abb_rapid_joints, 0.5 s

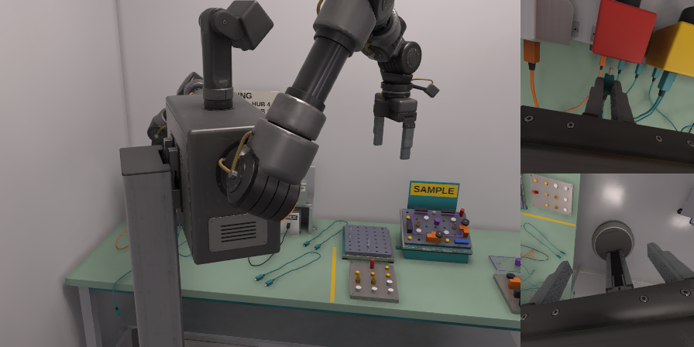R joints 153 -4 -135 101 -28 53 -161, 456 -28 559, 0 0 -100, 0 -100 0, 110. L joints 123 80 107 73 44 7 -6, 18 831 169, 10 18 -98, 90 -44 1, 12. Torso joints 921. Base. Camera -158 -1003 883, 27 90 -33, 96 -29 0
T_ROB_R: MoveAbsJ [152.8,-3.8,-135.1,101.0,-28.0,53.3,-160.6], vmax, fine, tool0;
T_ROB_R: g_MoveTo 110.0;
T_ROB_L: MoveAbsJ [123.0,79.9,107.3,72.8,44.0,6.6,-5.6], vmax, fine, tool0;
T_ROB_L: g_MoveTo 11.8;
Set_torso [920.7];
Set_base [0.0,0.0,0.0];

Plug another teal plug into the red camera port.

T_ROB_L: MoveAbsJ [123.4,80.3,108.5,70.1,42.5,8.2,-4.5], vmax, fine, tool0;
T_ROB_L: g_MoveTo 0.0;
Set_base [0.2,0.0,0.0];
